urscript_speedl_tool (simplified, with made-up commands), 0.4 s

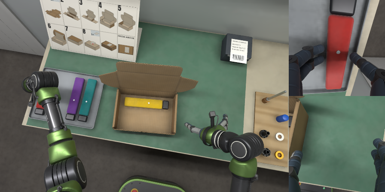R 250 863 122, 8 87 49, 98 -17 13, 126, tips 0 -75 145, 12 74 146, -12 74 147. L -448 965 268, -13 99 2, -98 -13 16, 48, tips 0 33 146, 12 -32 146, -12 -32 146. Base. Camera 1760, 1 97 26, 100 -1 0

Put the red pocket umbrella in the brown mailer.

right: speedl(in_tool([0.000, 0.000, 0.000, 0.00, 0.00, 0.00]), a=5)
right: rq_move(0)
right: set_thumb([0.000, 0.000, 0.000])
right: set_index([0.000, 0.000, 0.000])
right: set_middle([0.000, 0.000, 0.000])
left: speedl(in_tool([-0.001, -0.004, 0.017, 0.00, 0.00, 0.00]), a=5)
left: rq_move(159)
left: set_thumb([0.000, 0.000, 0.000])
left: set_index([0.000, 0.000, 0.000])
left: set_middle([0.000, 0.000, 0.000])
set_base([0.000, 0.000, 0.000])
